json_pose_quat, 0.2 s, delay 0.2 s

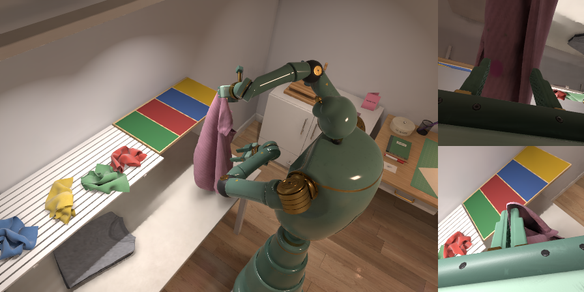R 533 32 1519, 78 -26 -57, -41 -90 -15, 3. L 427 -2 1171, 78 16 -60, -22 98 -2, 61. Base. Camera -137 934 2302, 42 -58 -70, -76 -64 8
{"right": {"position": [0.533, 0.032, 1.519], "rotation": [0.033, 0.859, -0.220, 0.461], "gripper": 0.003}, "left": {"position": [0.427, -0.002, 1.171], "rotation": [0.445, -0.105, 0.888, 0.039], "gripper": 0.061}, "base": [0.000, 0.000, 0.000]}

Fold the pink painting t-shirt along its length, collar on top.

{"right": {"position": [0.538, 0.037, 1.522], "rotation": [0.043, 0.856, -0.229, 0.462], "gripper": 0.004}, "left": {"position": [0.419, -0.029, 1.164], "rotation": [0.459, -0.101, 0.881, 0.051]}}
